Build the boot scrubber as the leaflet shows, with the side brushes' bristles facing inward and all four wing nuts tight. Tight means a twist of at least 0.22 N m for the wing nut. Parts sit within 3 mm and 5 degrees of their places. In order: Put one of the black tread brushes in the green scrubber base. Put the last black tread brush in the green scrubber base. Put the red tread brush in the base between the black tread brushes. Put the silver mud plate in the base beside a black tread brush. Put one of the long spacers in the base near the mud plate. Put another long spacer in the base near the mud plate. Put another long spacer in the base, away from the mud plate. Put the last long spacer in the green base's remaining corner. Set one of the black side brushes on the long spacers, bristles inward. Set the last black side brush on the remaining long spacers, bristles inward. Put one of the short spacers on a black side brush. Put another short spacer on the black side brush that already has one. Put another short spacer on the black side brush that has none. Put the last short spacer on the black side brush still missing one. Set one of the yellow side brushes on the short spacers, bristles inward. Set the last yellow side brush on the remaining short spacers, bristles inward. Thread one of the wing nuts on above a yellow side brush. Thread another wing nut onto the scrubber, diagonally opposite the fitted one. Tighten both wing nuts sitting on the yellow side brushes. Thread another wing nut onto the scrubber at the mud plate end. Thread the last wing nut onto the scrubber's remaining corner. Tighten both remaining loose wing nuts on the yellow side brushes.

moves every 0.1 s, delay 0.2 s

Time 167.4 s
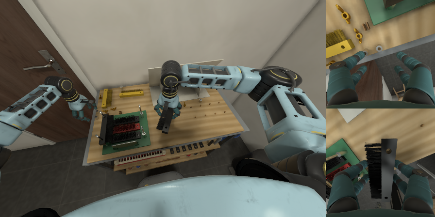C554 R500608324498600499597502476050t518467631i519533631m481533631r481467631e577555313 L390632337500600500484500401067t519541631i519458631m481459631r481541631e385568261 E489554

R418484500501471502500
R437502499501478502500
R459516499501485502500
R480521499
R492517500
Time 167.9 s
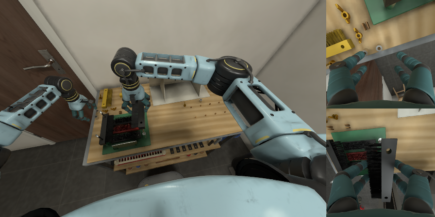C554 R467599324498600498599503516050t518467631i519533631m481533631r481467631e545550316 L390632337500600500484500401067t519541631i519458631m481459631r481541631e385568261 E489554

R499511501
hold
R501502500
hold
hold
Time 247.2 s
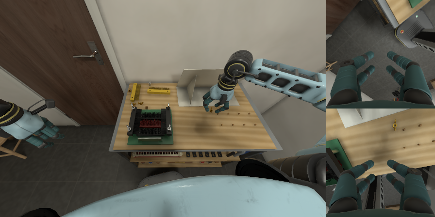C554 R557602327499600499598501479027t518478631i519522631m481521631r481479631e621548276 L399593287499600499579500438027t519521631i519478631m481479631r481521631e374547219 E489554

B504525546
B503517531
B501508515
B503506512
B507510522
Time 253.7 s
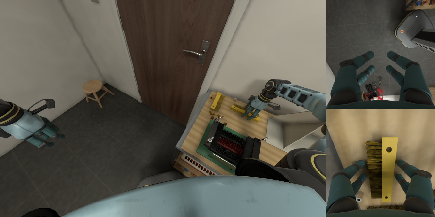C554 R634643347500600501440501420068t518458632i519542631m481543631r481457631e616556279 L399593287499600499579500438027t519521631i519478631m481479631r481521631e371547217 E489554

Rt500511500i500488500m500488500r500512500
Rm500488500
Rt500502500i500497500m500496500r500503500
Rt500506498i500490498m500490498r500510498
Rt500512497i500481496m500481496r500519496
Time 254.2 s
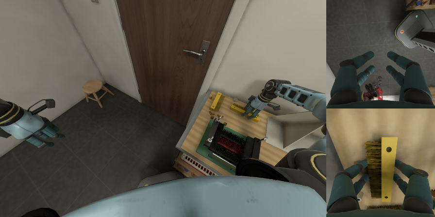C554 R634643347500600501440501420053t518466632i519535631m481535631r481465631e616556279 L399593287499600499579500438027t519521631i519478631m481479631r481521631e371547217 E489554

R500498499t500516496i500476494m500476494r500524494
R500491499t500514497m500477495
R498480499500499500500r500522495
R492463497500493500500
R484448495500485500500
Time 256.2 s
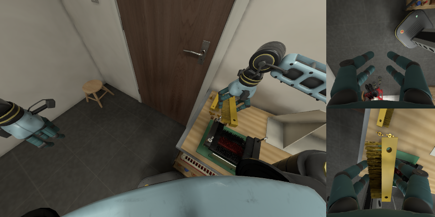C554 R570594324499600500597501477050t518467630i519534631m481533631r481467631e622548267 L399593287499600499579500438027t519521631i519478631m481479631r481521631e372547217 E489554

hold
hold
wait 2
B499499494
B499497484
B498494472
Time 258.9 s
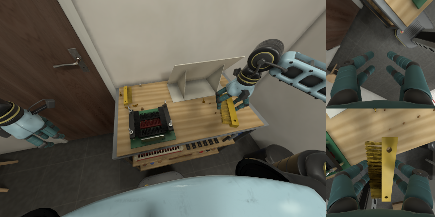C554 R568593323498600499599502485050t518467630i519534631m481533631r481467631e620548269 L399593287499600499579500438027t519521631i519478631m481479631r481521631e371547217 E489554

B503494470
B504491458
B504489447
B504486439
B505485431
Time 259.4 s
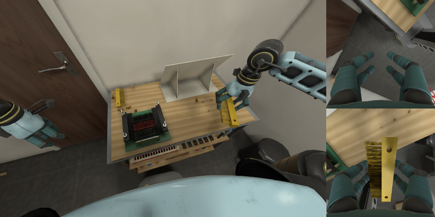C554 R568593323499600499599501485050t518467630i519534631m481533631r481467631e621548269 L399593287500600500579500438027t519521631i519478631m481479631r481521631e372547217 E489554

B506484425
B506483421
B505482419
B505482419
B506483420
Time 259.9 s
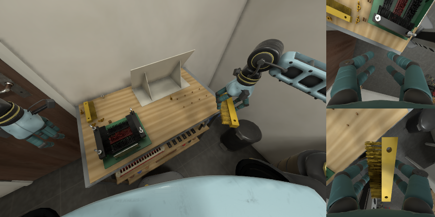C554 R568593323499600499599501485050t518467630i519534631m481533631r481467631e621548269 L399593287500600499579500438027t519521631i519478631m481479631r481521631e372547217 E489554

B506483423
B505484428
B505486436
B504488444
B503490453
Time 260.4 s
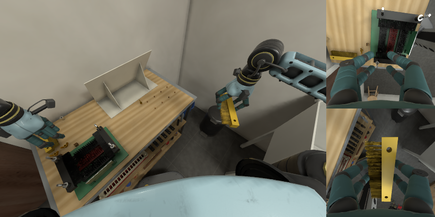C554 R568593323498600499599501485050t518467630i519534631m481533631r481467631e621548268 L399593287499600499579500438027t519521631i519478631m481479631r481521631e371547216 E489554

B503492464
B502495476
B501498488
hold
hold
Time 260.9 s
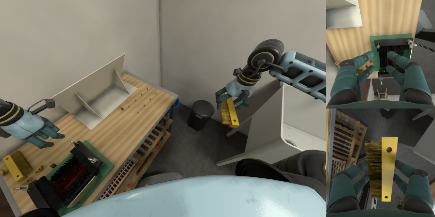C554 R568593323498600499599502485050t518467630i519534631m481533631r481467631e621548269 L399593287499600499579500438027t519521631i519478631m481479631r481521631e371547217 E489554

hold
hold
hold
E504500
E523500
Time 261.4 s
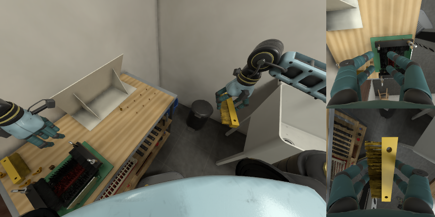C554 R568593323499600499599501485050t518467630i519534631m481533631r481467631e621548269 L399593287499600500579500438027t519521631i519478631m481479631r481521631e372547217 E489554

Rt500512498m500477494 E552500
E577500
E585500
E568500
hold
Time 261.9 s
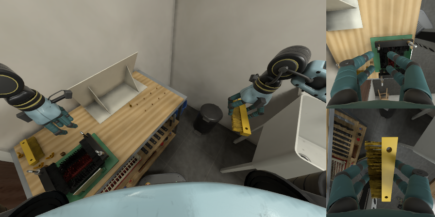C554 R582593311498600499595501469050t518467630i519533631m481533631r481467631e625548249 L409593303499600500567500426027t519521631i519478631m481479631r481521631e371547237 E498554

hold
hold
hold
hold
hold
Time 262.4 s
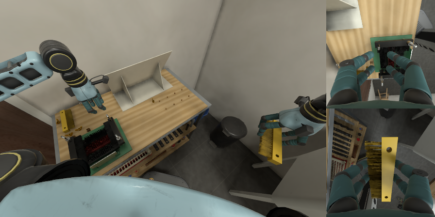C554 R598593289498600500585501448050t518467631i519533631m481533631r481467631e626548219 L428593322499600500548500412027t519521631i519478631m481479631r481521631e375547267 E511554

hold
L491504504500506500500t500502500i500499500m500498500r500502500
L480510510500513501500
L462521520499524502500
L446530528499533503500i500499500
L434536535500541504500
L428539538500545505500
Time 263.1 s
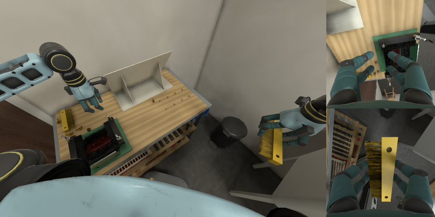C554 R598593289498600500585501448050t518467631i519533631m481533631r481467631e625548218 L421597326498600499535500406029t519523631i519477631m481477631r481523631e375546266 E511554

L426540540501547505500
L425540542502547505500
L424539543502547505500
L424538542503548505500
L426538542504548505500
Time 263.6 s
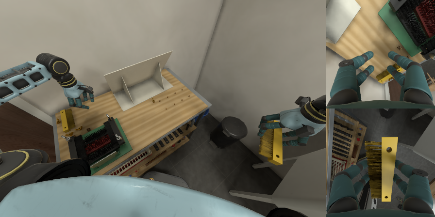C554 R598593289498600500585501448050t518467631i519533631m481533631r481467631e626548218 L395611341494600501477500403030t519523631i519477631m481477631r481523631e375548267 E511554

L429537540504547505500
L437535535504541505500
L447533528504534505500
L464527517503522504500
L480520509503513503500
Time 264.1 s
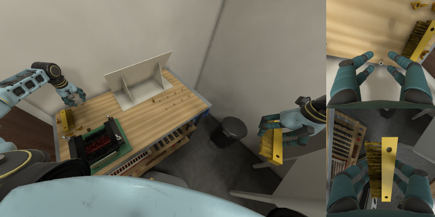C554 R598593289498600500585501448050t518467631i519533631m481533631r481467631e626548218 L368626357493599508426501432030t519523631i519477631m481477631r481523631e379556276 E511554

L491512503
L497506501
hold
hold
L501500500500500500500
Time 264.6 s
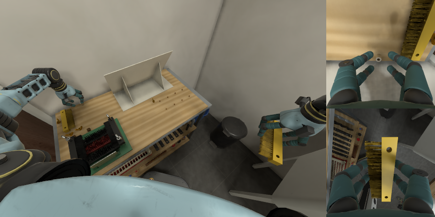C554 R598593289498600500585501448050t518467631i519533631m481533631r481467631e626548218 L361632360492599512417500444030t519523631i519477631m481477631r481523631e382561281 E511554

L501499499
hold
L500500499500499500500
L502504501501495499500
L503510504501490499500
L505517505501487498500
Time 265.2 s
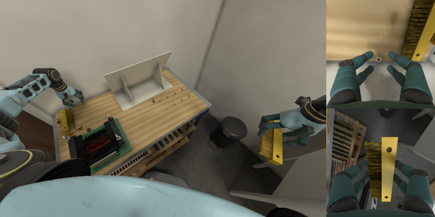C554 R598593289498600500585501448050t518467631i519533631m481533631r481467631e626548218 L361633361492599512417500444030t519523631i519477631m481477631r481523631e383561281 E511554

L506521505501486498500
L505522503501489499500
L503521501
L501516500e505504506
L501512499
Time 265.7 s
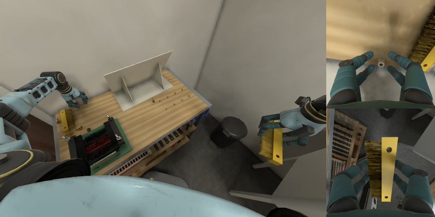C554 R598593289498600500585501448050t518467631i519533631m481533631r481467631e626548218 L362640362493599512427502432030t519523631i519477631m481477631r481523631e385564284 E511554

hold
hold
L500500499
hold
hold
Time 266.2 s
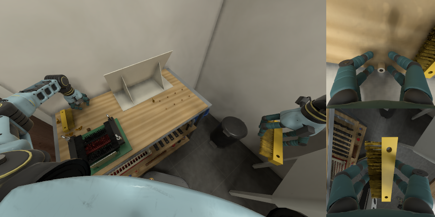C554 R598593289498600500585501448050t518467631i519533631m481533631r481467631e626548218 L363643363492599512428502431030t519523631i519477631m481477631r481523631e386565286 E511554

L499499499t500494500i500506500m500505500r500494500
L498499499t500490500m500510500r500490500
Lt500495500r500495500
Lt500495500i500506500m500504500r500495500
L499499499t500499499i500503499r500498499
L499498499t500495498i500508497m500506497r500491497
Lt500491496i500513494m500514494r500485494
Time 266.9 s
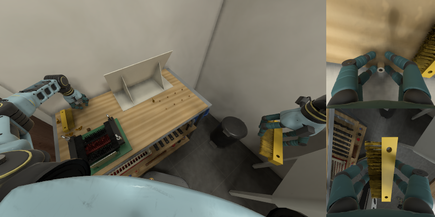C554 R598593289498600500585501448050t518467631i519533631m481533631r481467631e626548218 L362643363492599512428502431017t519516631i519483631m481485631r481517631e386565286 E511554

L500497499t500489496i500517493m500518492r500481492
L500497499i500513494r500482492
Lt500496498i500507496
Li500506497
hold
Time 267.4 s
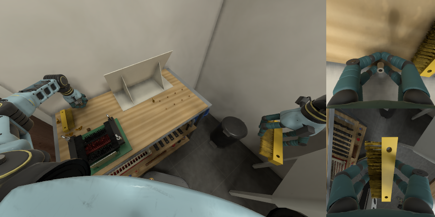C554 R598593289498600500585501448050t518467631i519533631m481533631r481467631e626548218 L362643363492599512428502431000t519507628i519495627m481486630r481514630e386565286 E511554

hold
L501490499t500497499i500504498m500515494r500485493
L504480497500504500500t500498499i500503498m500514494r500486494
L519468487500519500500t500499500i500502499m500513495r500487495
L539460474500536500500m500512495r500488495
L557457463500552500500t500499500i500502499
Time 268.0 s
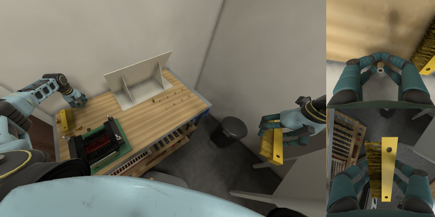C554 R598593289498600500585501448050t518467631i519533631m481533631r481467631e626548218 L362641362492599512427502432000t519507628i519495627m481486630r481514630e386564285 E511554

L568457457500561499500
L573458454499566499500t500499500i500501500m500511496
L575460452499568499500r500489496
L575461451499568499500
L575462451499568499500
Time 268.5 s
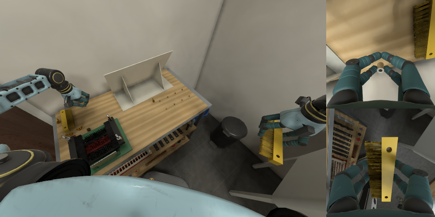C554 R598593289498600500585501448050t518467631i519533631m481533631r481467631e626548218 L381625351499599515401502486000t519508628i519494627m481486630r481514630e376551269 E511554

L575462452498568499500
L573463453498567499500
L566468457498562499500
L556475462499553499500
L539488473499538499500
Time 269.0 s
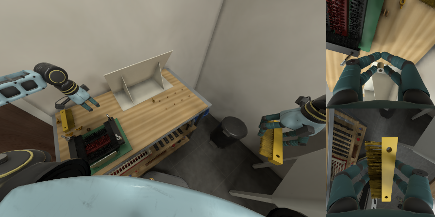C554 R598593289498600500585501448050t518467631i519533631m481533631r481467631e626548219 L410611334510599510426501567000t519508628i519494627m481486630r481514630e374542260 E511554

L523498484
L511503492499511499500
hold
hold
hold
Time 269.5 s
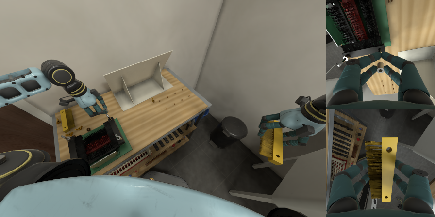C554 R598593289498600500585501448050t518467631i519533631m481533631r481467631e626548218 L425606324514599503466502594000t519508628i519494627m481486630r481514630e374542260 E511554

L500500499
hold
hold
hold
hold
L499500499
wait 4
L498500498
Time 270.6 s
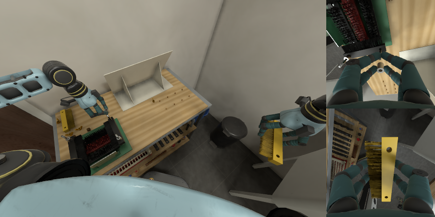C554 R598593289498600500585501448050t518467631i519533631m481533631r481467631e626548218 L425606324514599502468503595000t519508628i519494627m481486630r481514630e374542260 E511554

L496500497501500499500
L494501495
L493501494502500499500
L494502495
L496504497
L498506498
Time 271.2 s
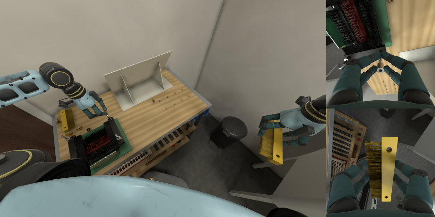C554 R598593289498600500585501448050t518467631i519533631m481533631r481467631e626548218 L423607323515599503468502595000t519508628i519494627m481486630r481514630e374541258 E511554

L499508499
L500508499
L500508499
L500507499
hold
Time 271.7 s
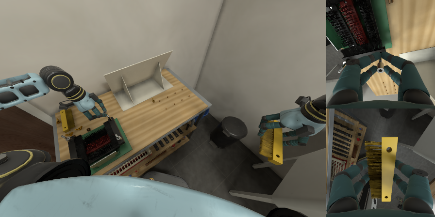C554 R598593289498600500585501448050t518467631i519533631m481533631r481467631e626548218 L423609322515599504468501595000t519508628i519494627m481486630r481514630e374540257 E511554

hold
hold
hold
L500508499
L500517499
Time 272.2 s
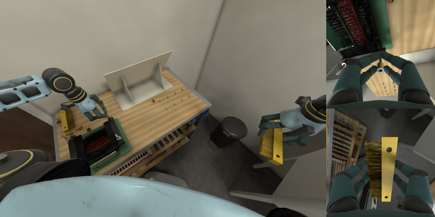C554 R598593289498600500585501448050t518467631i519533631m481533631r481467631e626548218 L423611322515599504468501595000t519508628i519494627m481486630r481514630e374540257 E511554

L500528499
L500534499
L500530498
L500522498
hold
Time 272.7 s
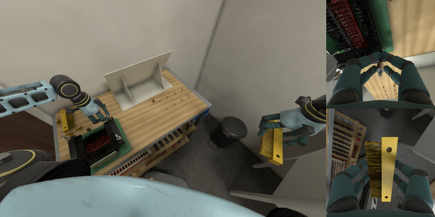C554 R598593289498600500585501448050t518467631i519533631m481533631r481467631e626548218 L423619322515599504468502595000t519508628i519494627m481486630r481514630e374542259 E511554

hold
hold
hold
L500500499
Lt500500499m500510496
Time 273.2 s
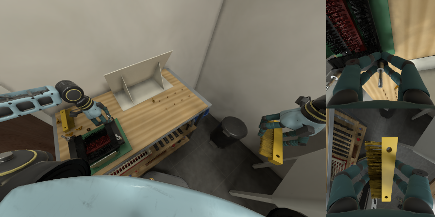C554 R598593289498600500585501448050t518467631i519533631m481533631r481467631e626548218 L423623322515599504468501595000t519508628i519494627m481486630r481514631e374543260 E511554

Lt500503500i500498500m500506497r500494497
L500499499t500509502i500490503m500499500r500501500
Lt500512503i500485504m500494501r500507501
Lt500511502m500493501r500507500
Lm500493501r500507501
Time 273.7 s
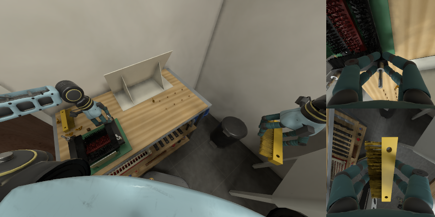C554 R598593289498600500585501448050t518467631i519533631m481533631r481467631e626548218 L423624322515599504468501595007t519513629i519490629m481485630r481515631e374543260 E511554

Lm500496500r500503500
Lm500499500
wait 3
L499499499
L499497499
L499491499
L499482499500498500500
L501466498500489502500
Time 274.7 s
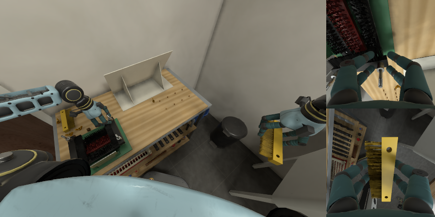C554 R598593289498600500585501448050t518467631i519533631m481533631r481467631e626548218 L423623322515599504468501595026t519522631i519479631m481478631r481521631e374543260 E511554

L504451498499478503500e499495491
L507445499497463505500e500501499
L509445501495451507500
L510450502494444507500
L510456502493443507500
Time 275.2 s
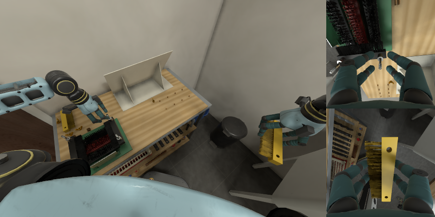C554 R598593289498600500585501448050t518467631i519533631m481533631r481467631e626548218 L424611322512599506451501587027t519522631i519479631m481478631r481521631e374541258 E511554

L508465502494451505500
Ri500476494 L506475501495463503500
L504484500497477502500
hold
hold
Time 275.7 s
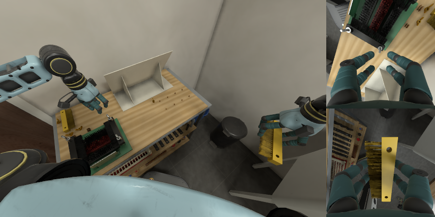C554 R598593289498600500585501448050t518467631i519533631m481533631r481467631e626548218 L427595323501600502408500538027t519522631i519479631m481478631r481521631e375545265 E511554

hold
hold
hold
hold
B499502507
B497506520
